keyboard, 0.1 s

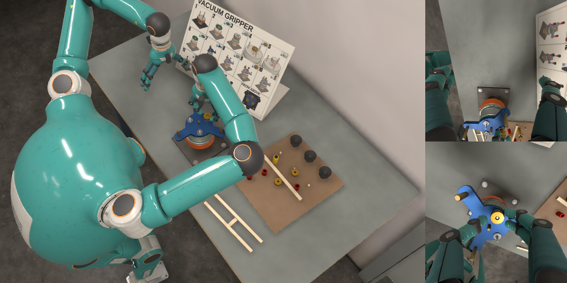R -24 1128 776, 0 100 0, 93 0 -38, 30, tips 0 -24 146, 12 22 146, -12 23 146. L -168 1120 931, -1 100 0, 82 1 57, 126, tips 0 84 140, 12 -83 141, -12 -83 141. Base. Camera 1284, 0 86 51, 100 0 0

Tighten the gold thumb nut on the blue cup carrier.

R> q11
